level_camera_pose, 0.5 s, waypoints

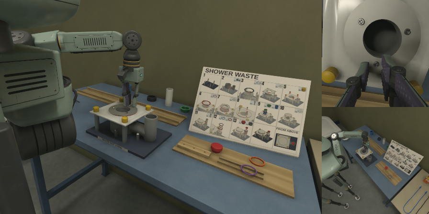R -105 282 734, 0 100 0, -94 0 35, 20. Base. Camera 1252, 3 37 93, 100 -7 0
R474571434500600500406500535020 B500500500

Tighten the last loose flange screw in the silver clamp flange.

R472571434500600500428500430020
